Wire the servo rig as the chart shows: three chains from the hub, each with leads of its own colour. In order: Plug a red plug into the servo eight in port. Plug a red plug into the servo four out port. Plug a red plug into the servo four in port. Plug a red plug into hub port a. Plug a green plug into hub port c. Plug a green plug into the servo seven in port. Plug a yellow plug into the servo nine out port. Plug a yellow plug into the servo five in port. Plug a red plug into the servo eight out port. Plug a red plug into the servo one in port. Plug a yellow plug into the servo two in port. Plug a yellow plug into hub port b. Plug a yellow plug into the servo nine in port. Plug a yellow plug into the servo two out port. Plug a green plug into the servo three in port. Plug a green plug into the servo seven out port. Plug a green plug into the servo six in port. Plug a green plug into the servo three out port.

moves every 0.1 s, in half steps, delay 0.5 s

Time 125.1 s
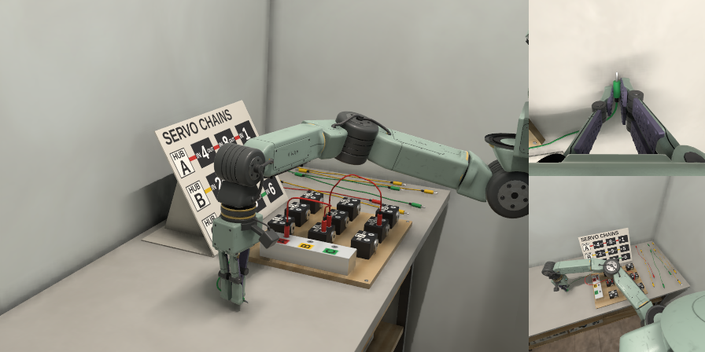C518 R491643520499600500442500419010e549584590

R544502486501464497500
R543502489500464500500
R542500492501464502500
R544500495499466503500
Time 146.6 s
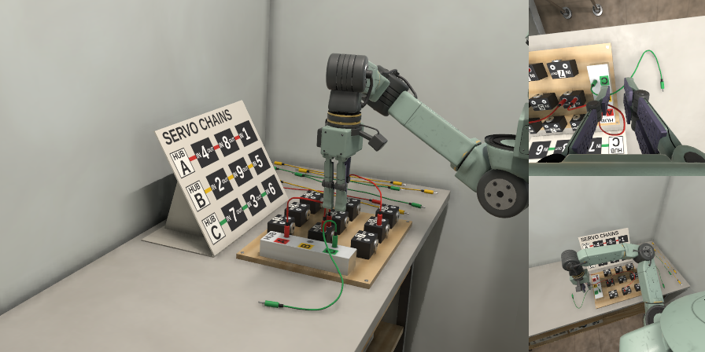C518 R538605547500600500446500416022e570566628

R495502485500536500500
R495500485500538500500
R493500485500538500500e488508488
R493502485498540501500e483518488
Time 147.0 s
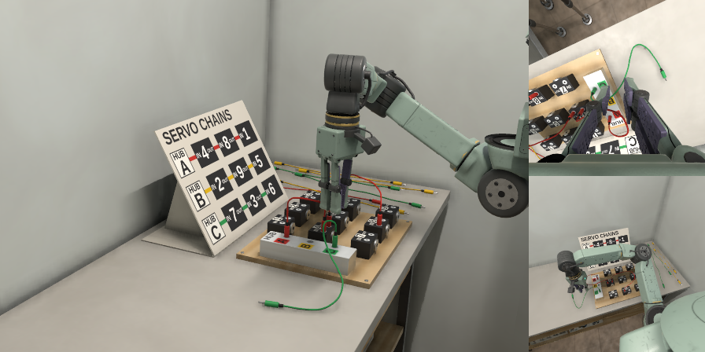C518 R536605543500600500424500435022e568566625

R492504486498538501500
R490502487501538502500
R490500487500538500500e495492485
R492502486500536500500e485514487
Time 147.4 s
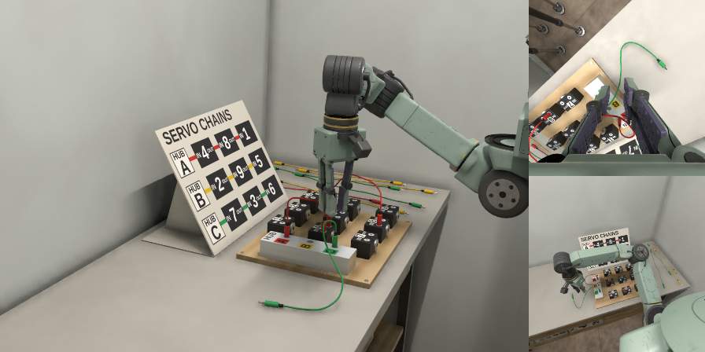C518 R535605540500600501409501458022e566565622

R494502492500522500500
hold
hold
hold
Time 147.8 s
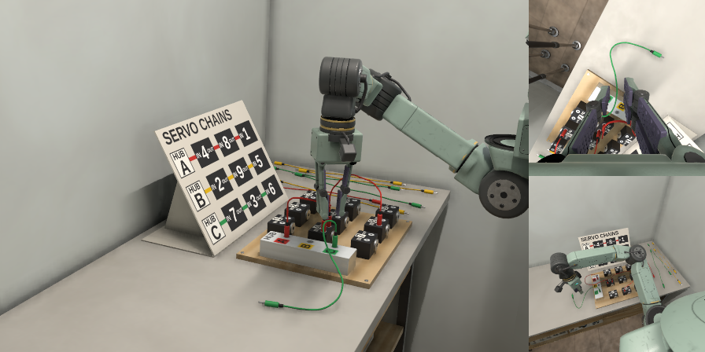C518 R533605537500600500401500487022e564566619

R496502495500516500500
R491504489500532500500
R490504487500538500500
R489504490500538500500e498496490
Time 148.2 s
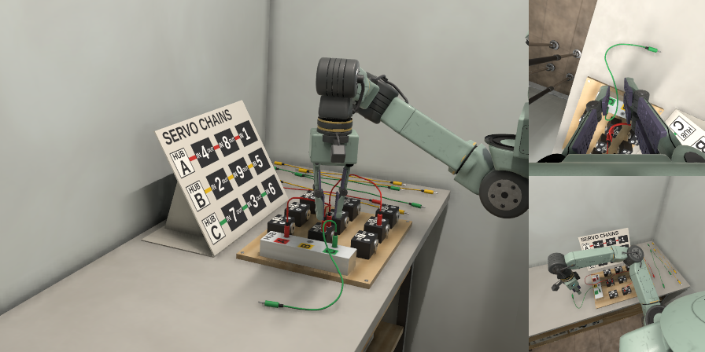C518 R532605535500600500400500500022e562568617

R489506490500538500500e487516491
R489506490500538500500e486520489
R488506488501538502500
R487506491501536502500
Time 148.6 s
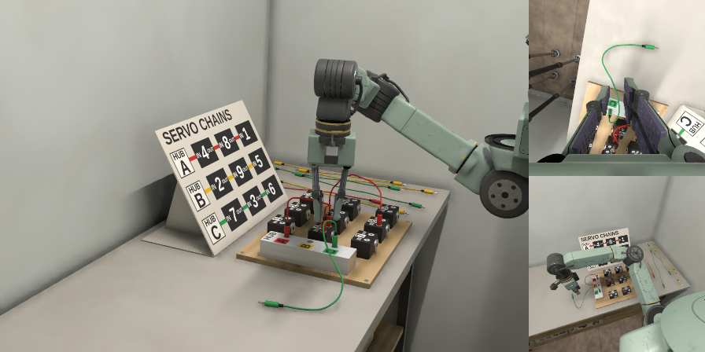C518 R531606534500600500401500516022e563567616

R489504490500536500500
R489506490498536501500
R489506490498536501500e491508491
R489506490500534500500e484522490
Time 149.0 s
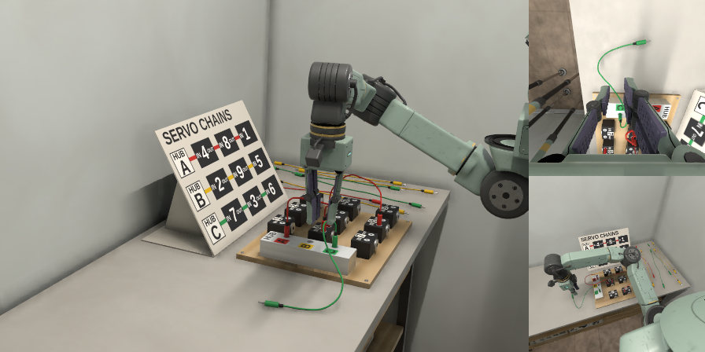C518 R528607531501600500410500543022e561568613

R490508492500534500500
R490508492501534502500
R490506492501532502500
R488506492500532500500
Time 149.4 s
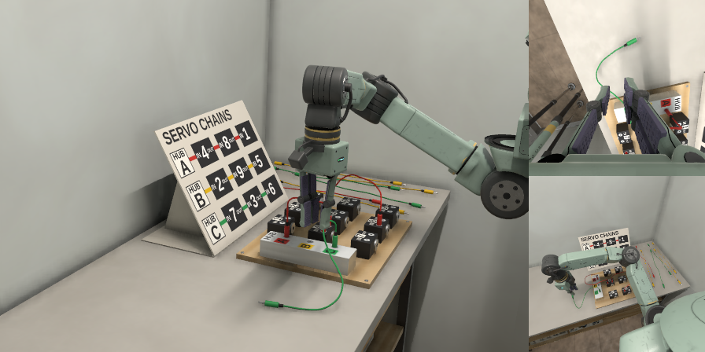C518 R526608529500600500425500567022e561567610

R489506494500532500500
R490508493500532500500e497502493
R492506493498530501500e490514493
R490508493500530500500e487522495
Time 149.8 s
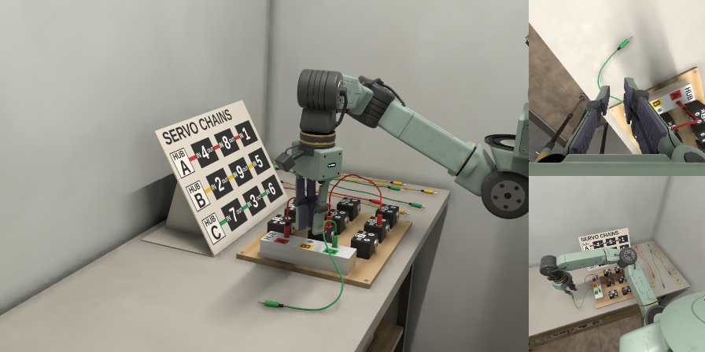C518 R523610527500600501447499585022e559568607

R491506495500530500500
R493506494500528500500
R493508494500528500500
R490510493500526500500
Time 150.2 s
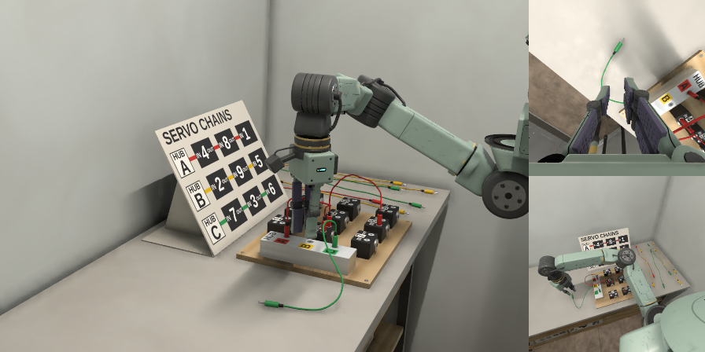C518 R521612525500600500469500595022e558569606

R489512494501526502500
R491510495501526502500
R492512497500526500500
R492514497500524500500
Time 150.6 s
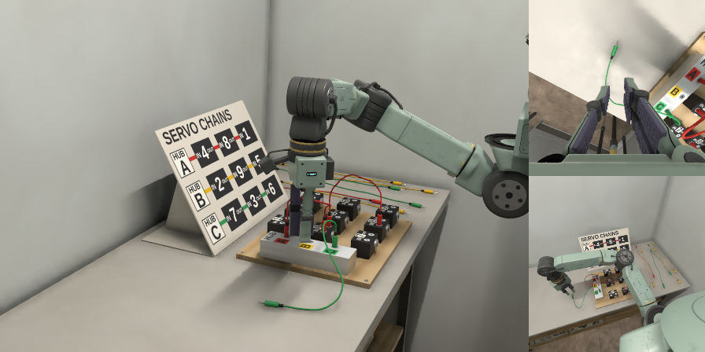C518 R519613524500600500488500599022e557570605

R492514497498524501500
R492512497498524501500
R492514497500524500500
R493516494500522500500
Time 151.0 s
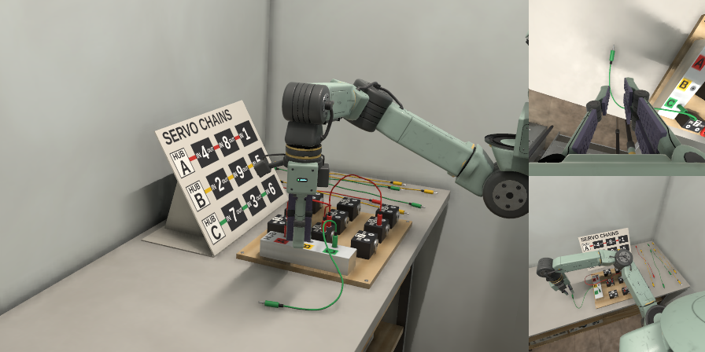C518 R517615523500600501509499600022e557570603

R494516496500520500500e494512496
R495516498500520500500e490524498
R495518498500522500500e487530501
R497518497500520500500
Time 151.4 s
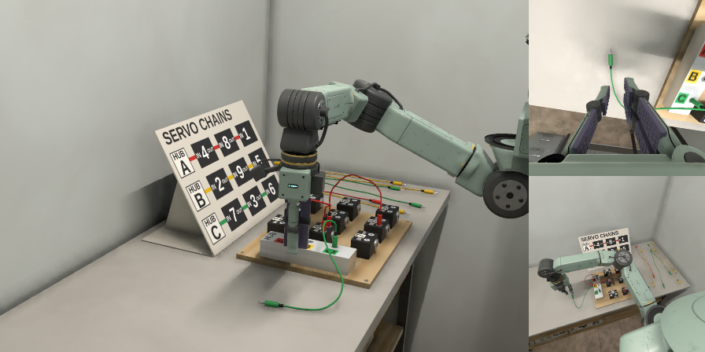C518 R516618523500600500527500596022e556570602

R497518499500520500500
R497520499500520500500
R497520499500520500500
R498520501500518500500
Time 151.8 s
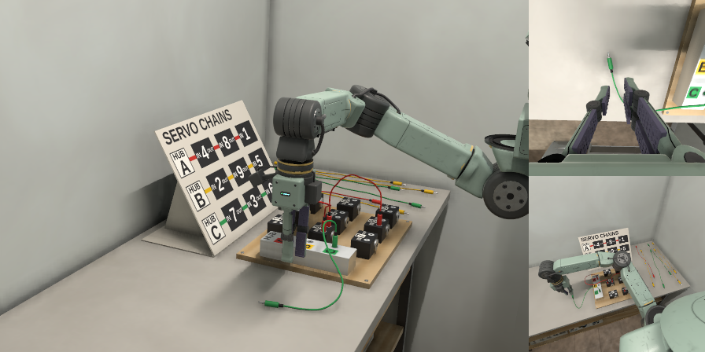C518 R514622522500600500542500591022e555573601

R498524501500512500500
R498530501500508500500
R500536500
R500536500
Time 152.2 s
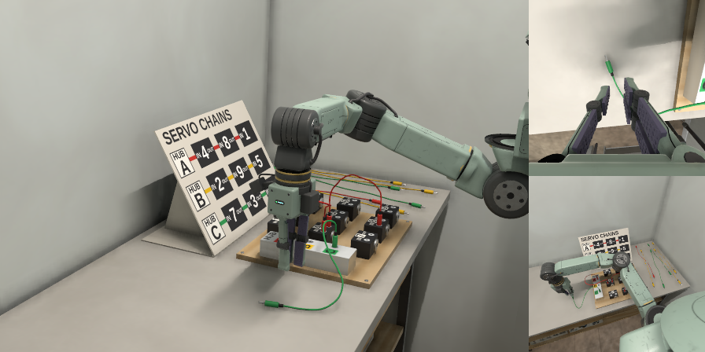C518 R514626521500600500556500583022e554575602

R499524498
hold
R500500500
hold
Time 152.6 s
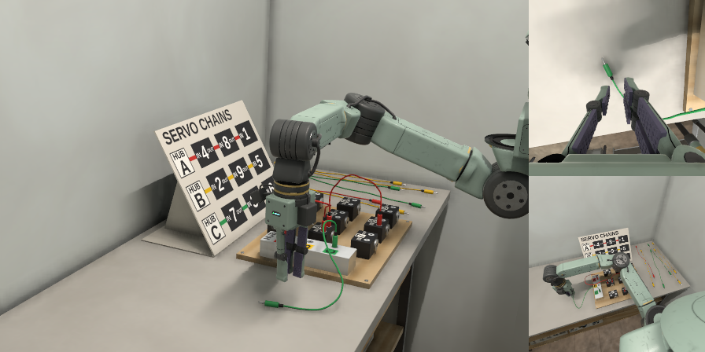C518 R513632522500600500563499578022e553577602

R498500501500498500500
R493502499500492500500
R488504499500484500500
R487508500500478500500
R487512500500476500500
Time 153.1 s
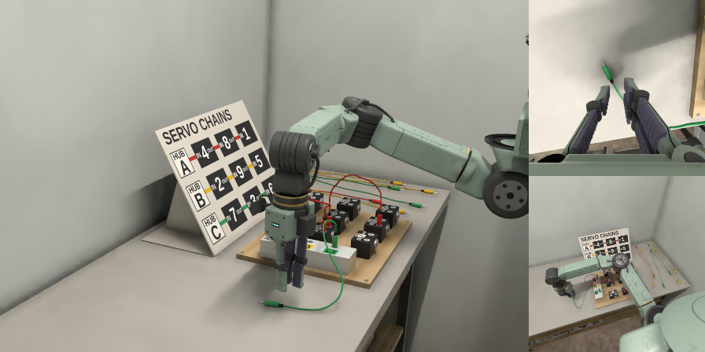C518 R513636521500600500563499578022e553579602

R486516498500472500500
R486518498499468503500
R490518498499466503500
R494520501500468500500
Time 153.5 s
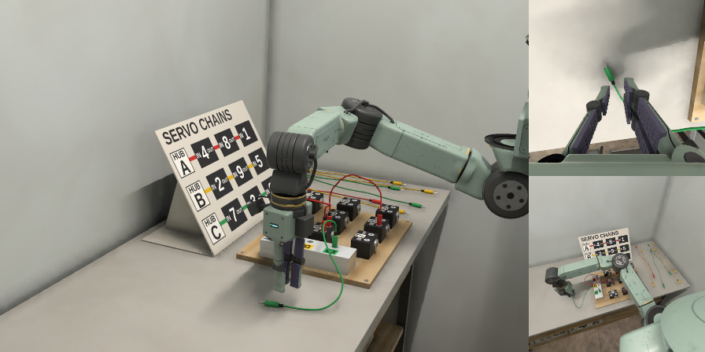C518 R512637521500600500558500582022e552580602

R496522500500480500500
R498522501500492500500
R500518500
R502514499
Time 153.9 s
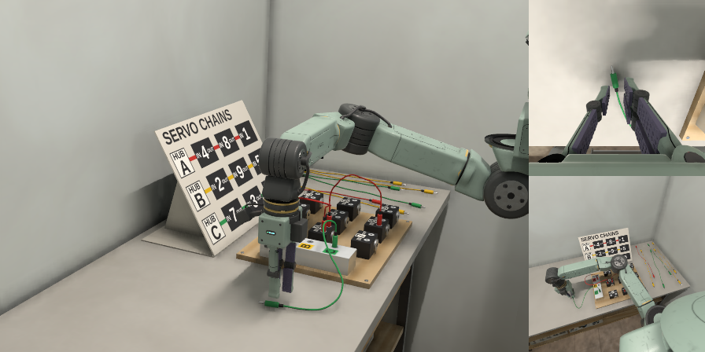C518 R508640521500600500536500593022e551584601

R502508499
hold
hold
R499500498
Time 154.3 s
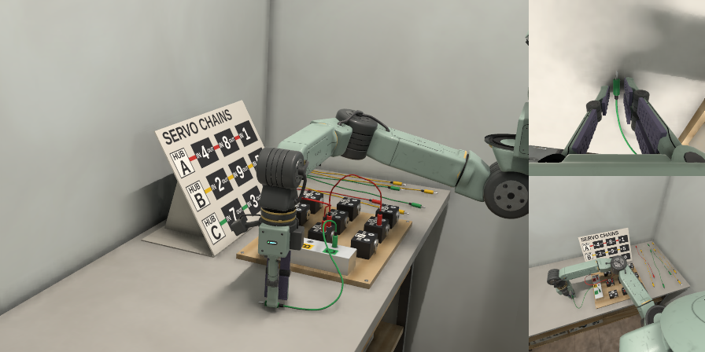C518 R508644521500600500524500597022e550586601

R499500498500500500486
hold
hold
hold
hold
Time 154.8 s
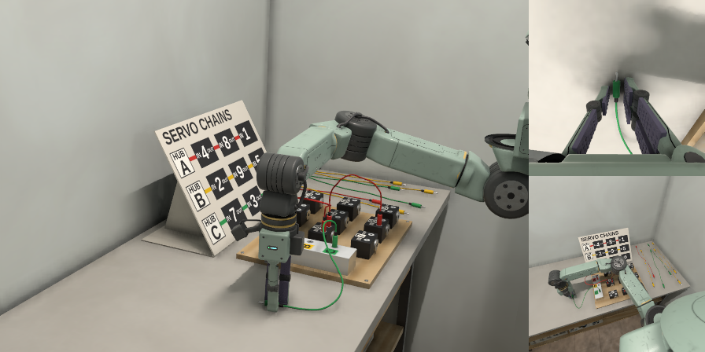C518 R508646521500600500524500597022e550587601

hold
hold
hold
hold
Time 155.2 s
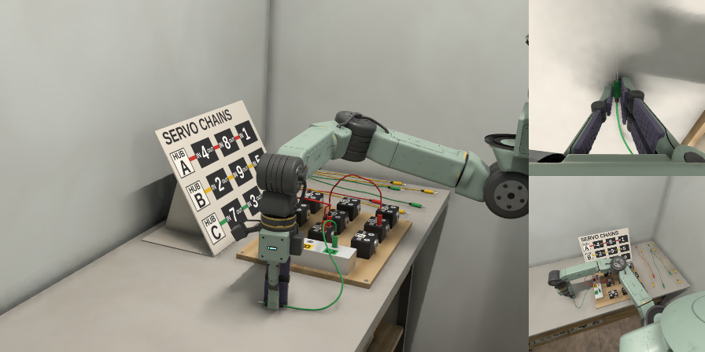C518 R508646521500600500524500597011e550587601

hold
R501492497500492500500
R500486496500484500500
R499482494500482500500
R501486493500482500500
R501490493500480500500
R501494493500480500500
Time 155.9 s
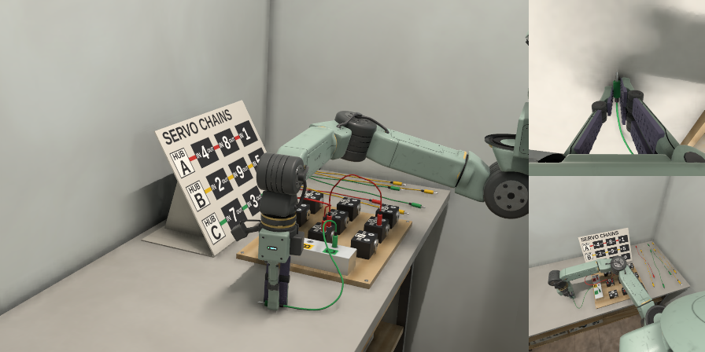C518 R508646521500600500523500597010e550587601

R501496493500482500500
R503498492500480500500
R504498494500480500500
R503498492500480500500
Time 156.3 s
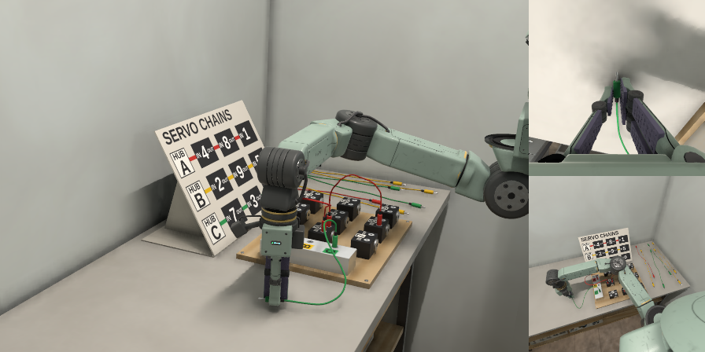C518 R508643519500600500509500600010e550586600

R503500492500478500500
R503500492500478500500
R505498491500478500500
R505498491500478500500
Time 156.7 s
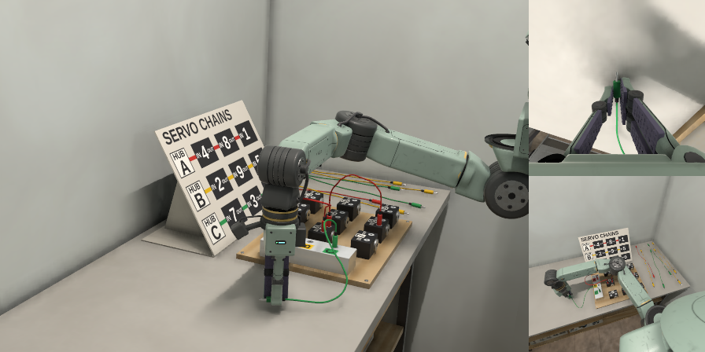C518 R508642518500600500494500600010e550586598

R503500492500476500500
R503500492500476500500
R503498492500476500500
R503498492500474500500
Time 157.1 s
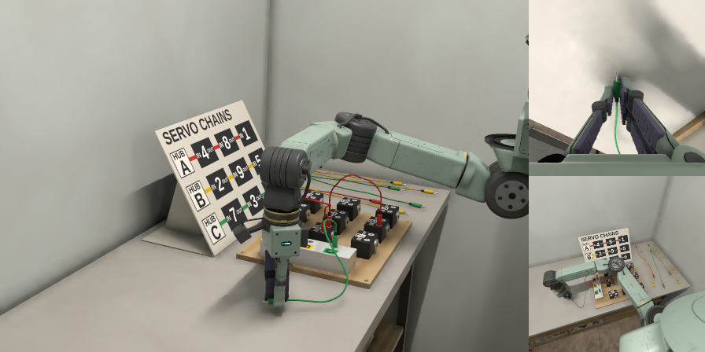C518 R509642516500600500476500597010e549587597

R503500492500474500500
R504500494500474500500
R506498493500472500500
R508498494500472500500
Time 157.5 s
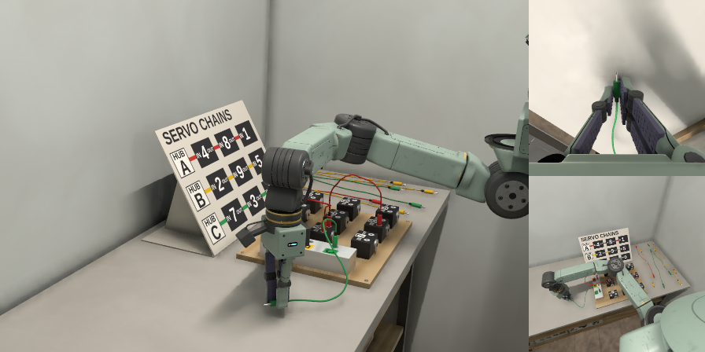C518 R510642514500600500461500592010e549587596

R508500494500472500500
R508500494500470500500
R508500494500468500500
R510500493500468500500
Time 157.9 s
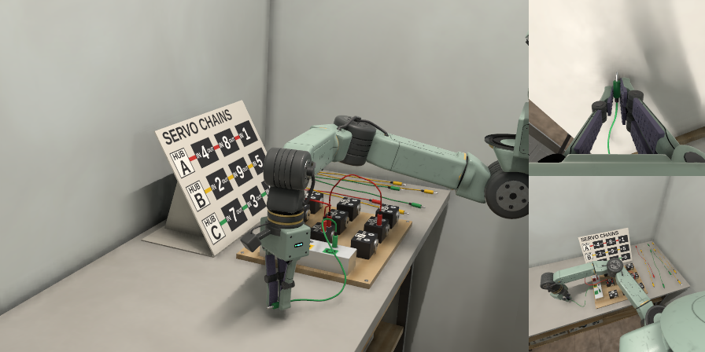C518 R511641512500600500441500581010e549588594

R511500495500468500500e497510499
R512500497500468500500
R512502497500468500500
R514500496500466500500
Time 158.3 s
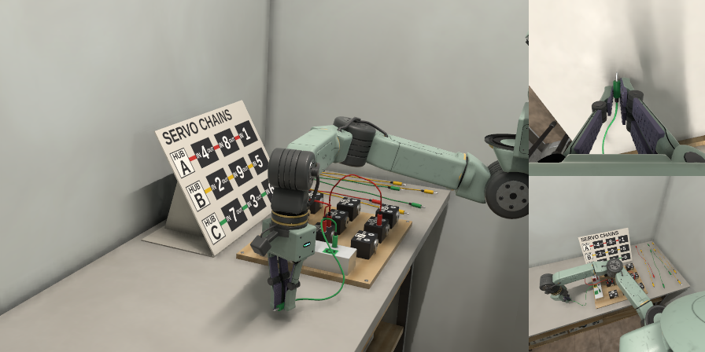C518 R513641511500600500424500565010e548588594

R514500496500466500500
R514500496500464500500
R514500496500464500500
R514498496502466499500
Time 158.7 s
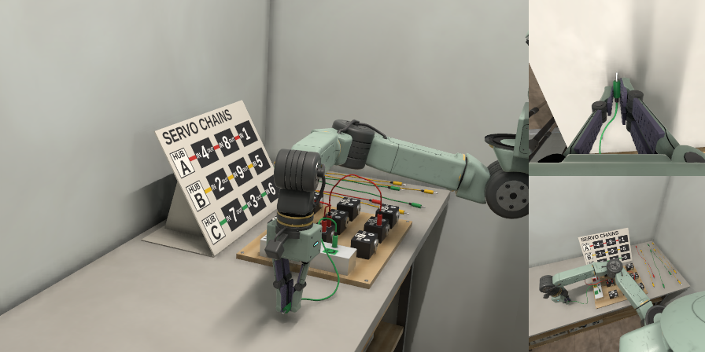C518 R515641510500600500410500545010e548590594

R515500495502464499500
R515500493500462500500
R513500494499462498500
R514500496499464498500
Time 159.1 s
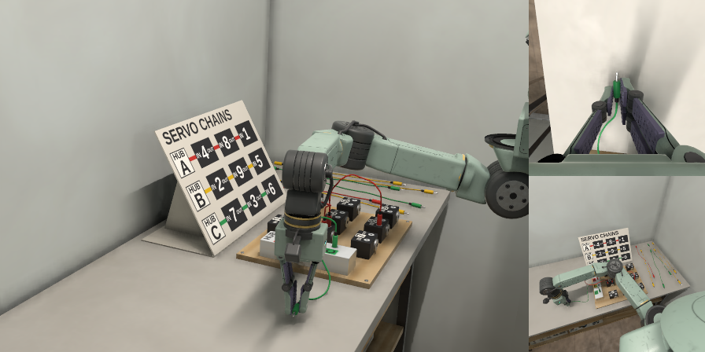C518 R518641509499600500403499522010e548590594

R515500495500462500500
R514500496500462500500
R514500498500462500500
R514500498500462500500
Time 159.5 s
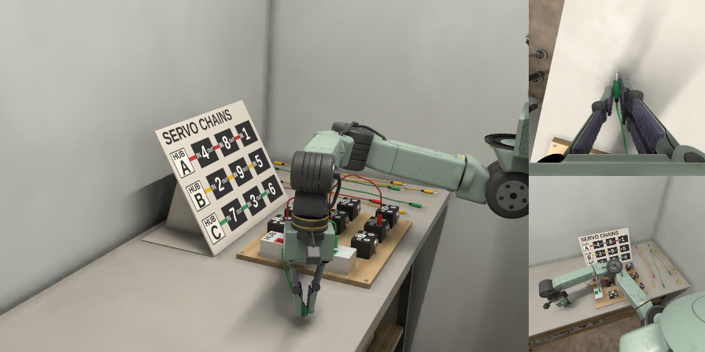C518 R521641508500600500400500494010e548591594

R515500500500462500500
R516500501500462500500
R515500504500462500500
R515500504500462500500
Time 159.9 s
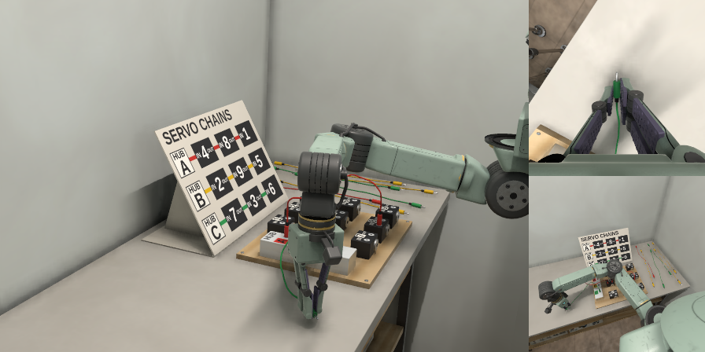C518 R524641507500600500407500463010e548592594

R518500505500462500500
R516500506502466499500
R510500502502478499500
hold
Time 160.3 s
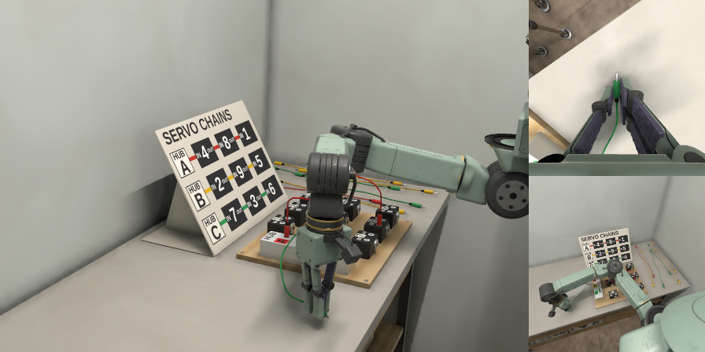C518 R527641507500600500420500440010e548593595

R500500500
hold
hold
hold
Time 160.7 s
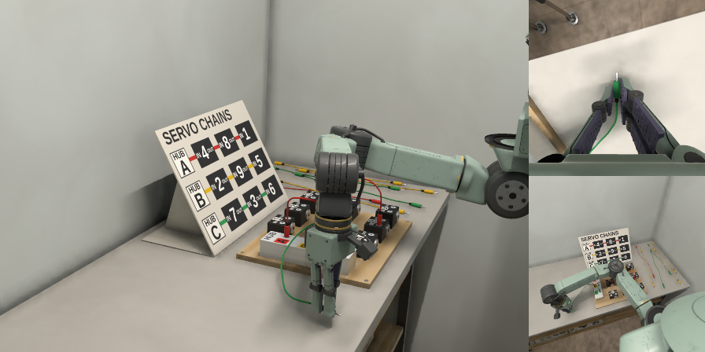C518 R531641508500600500439500421010e548593596

R508502503500484500500
R517502508500468500500
R518500510500464500500
R516498510500464500500
R517500512499464498500e500514513
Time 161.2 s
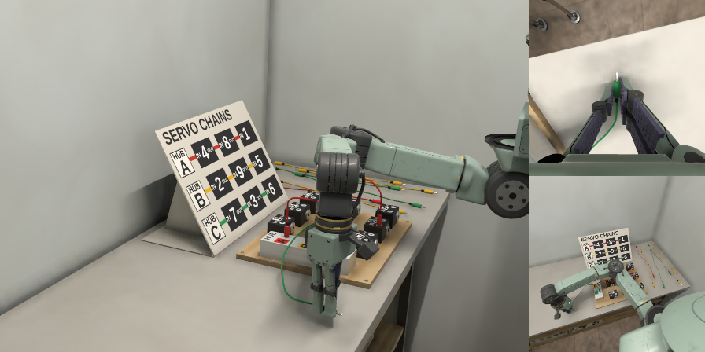C518 R531641508500600501439500420010e548593596

R515500513499464498500
R514500511500466500500
R514500511500466500500e506488513
R512500512500466500500e508474516
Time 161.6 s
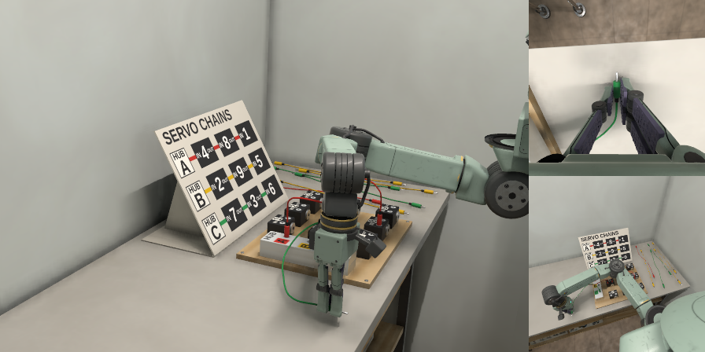C518 R534641510499600500458500409010e548594599

R510500513500466500500
R509500511501468502500
R508502514500470504500
R508500514498470505500
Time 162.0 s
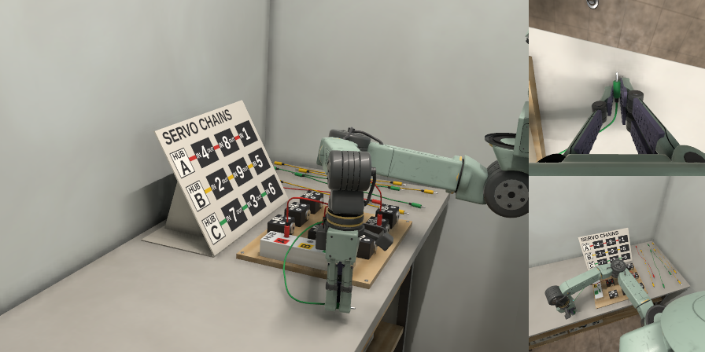C518 R537641512500600500481500402010e548596601

R510500513498470505500
R509500511498472505500
R509498511497472503500
R508498514497472503500
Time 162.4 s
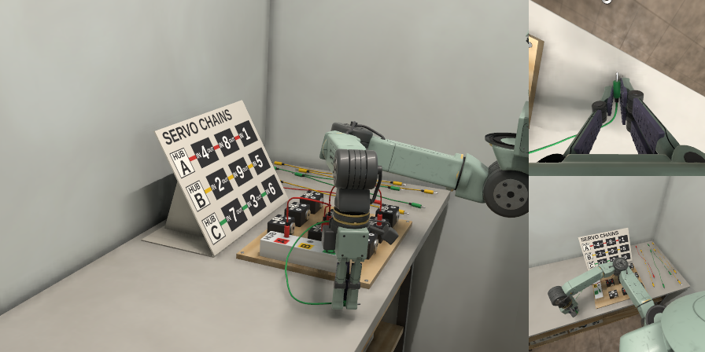C518 R540641515498600500509500400010e549593605

R508498514499474503500
R508500512500474504500
R506500513498476505500
R507500515497476503500
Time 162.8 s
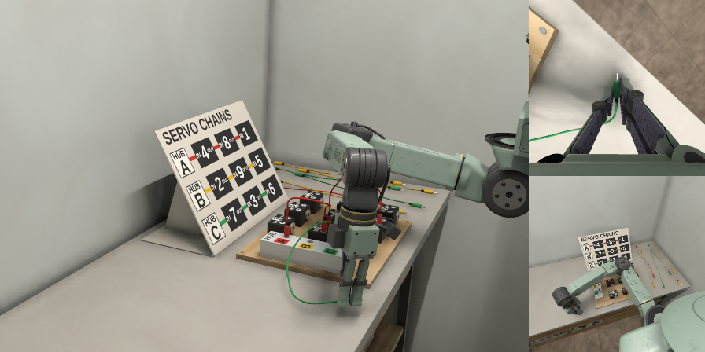C518 R541641518495600498528499404010e550594608

R508500514499476503500
R508502514499476503500
R508502514499476503500
R507500515498478505500
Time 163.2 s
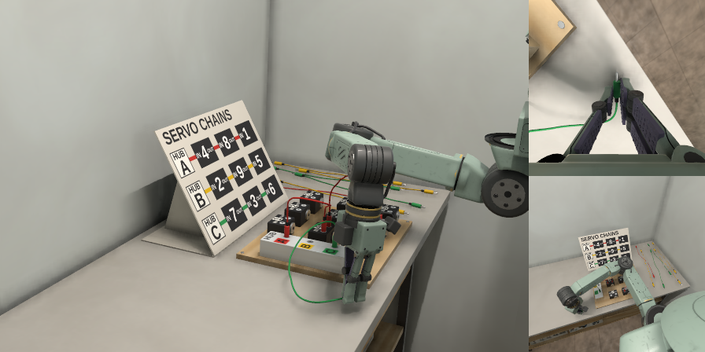C518 R543641520493600495547499412010e551595613

R505498515496480506500
R505500515494482505500
R506502517494482505500
R507502519492482506500
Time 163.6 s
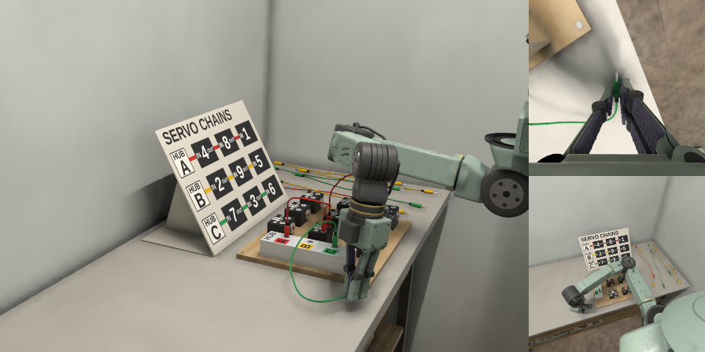C518 R545641523491599492563499422010e553597617

R506500517491484504500
R504500518492484506500
R504502518492484506500
R506502517494484505500
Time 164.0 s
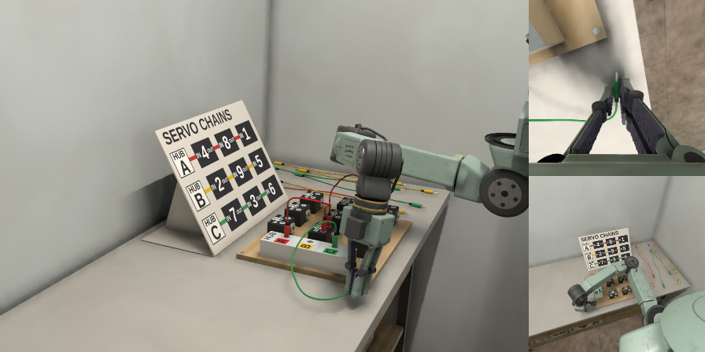C518 R546641527488598486575500434010e556600625

R507504515494484505500
R506512513495488503500
R506520513
R503516507498498501500
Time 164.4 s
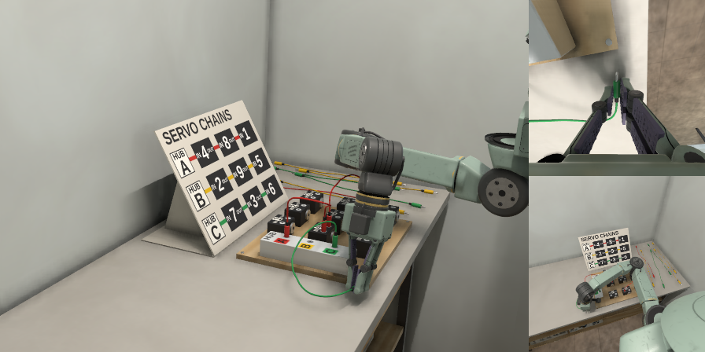C518 R547641531486597480582500443010e559604631

hold
hold
hold
hold
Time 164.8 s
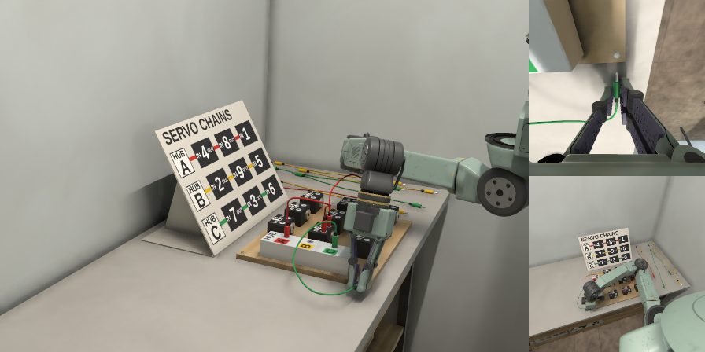C518 R549643534486595473588500453010e564610638

Re501486502
Re508454507
Re514430511
Re518420511
Re521420508
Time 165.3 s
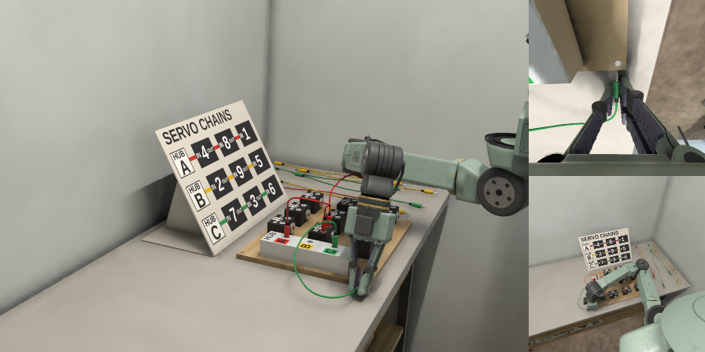C518 R549645535485595472589500454010e565610639

Re523422503
Re523422498
Re526422495
Re526426490
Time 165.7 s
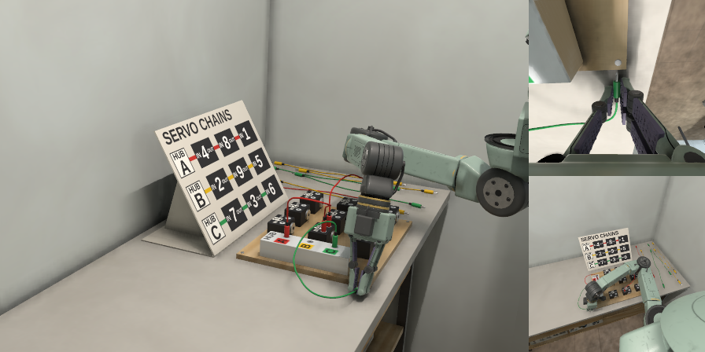C518 R549645535485595473588500453010e566602640

Re522444490
hold
hold
hold
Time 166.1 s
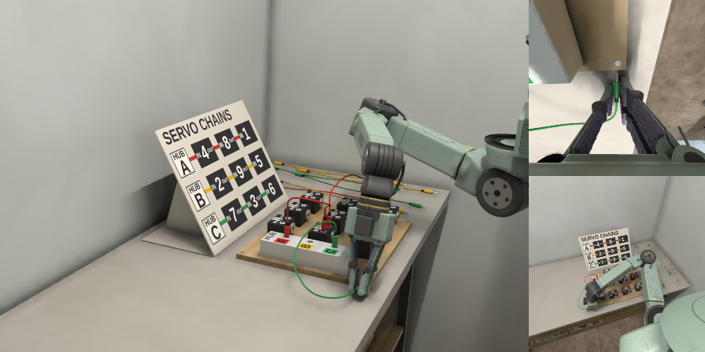C518 R549645535485595473588500453010e571584641

R503498505e501508506
R505496511e501518513
R505498511e501524513
R504500509e498526510
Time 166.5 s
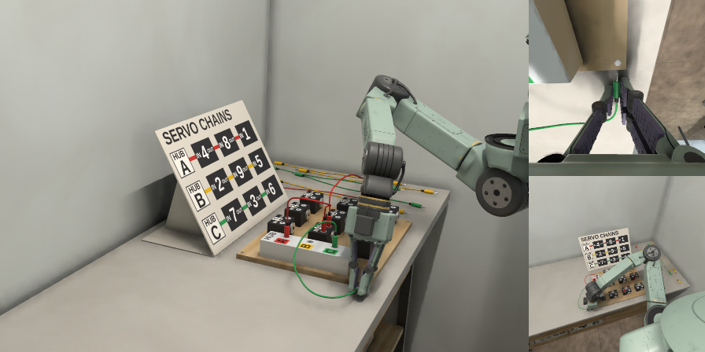C518 R549645535485595472588500453010e575573640

R503500505502500499500e494524505
R502500504504500498500e490520498
R504496505507500497500e489516494
R505494506507500497500
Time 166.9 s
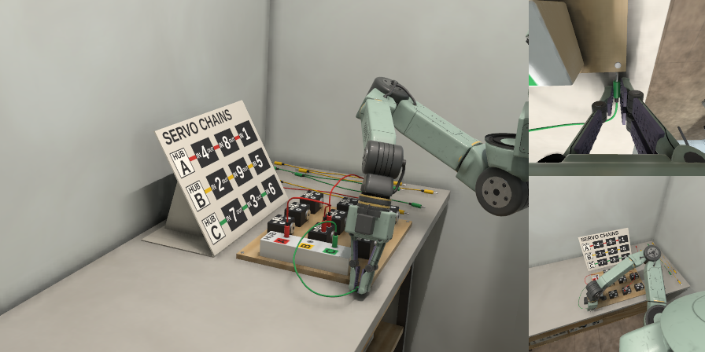C518 R550644536485595472589500453010e575574641

R503492507509500496500e489500490
R504492509511500495500
R505492511512500492500e488494483
R506492513514500492500e485500483
